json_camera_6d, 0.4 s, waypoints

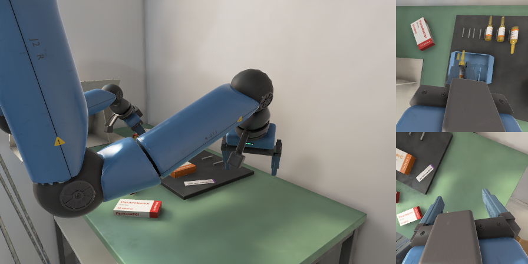R 122 76 683, 13 66 74, 96 9 -25, 94. L -224 5 1180, 33 60 73, 60 46 -65, 15. Base. Camera 405, 2 -96 -28
{"right": {"position": [0.122, 0.076, 0.683], "rotation": [0.239, -0.742, 0.627, 0.962, 0.095, -0.255], "gripper": 0.094}, "left": {"position": [-0.224, 0.005, 1.180], "rotation": [0.727, -0.653, 0.210, 0.604, 0.465, -0.647], "gripper": 0.015}, "base": [0.000, 0.000, 0.000]}

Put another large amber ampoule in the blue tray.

{"right": {"position": [0.122, 0.076, 0.684], "rotation": [0.239, -0.741, 0.627, 0.962, 0.095, -0.255], "gripper": 0.094}, "left": {"position": [-0.224, 0.008, 1.180], "rotation": [0.728, -0.652, 0.211, 0.604, 0.464, -0.648], "gripper": 0.013}, "base": [0.000, 0.000, 0.000]}
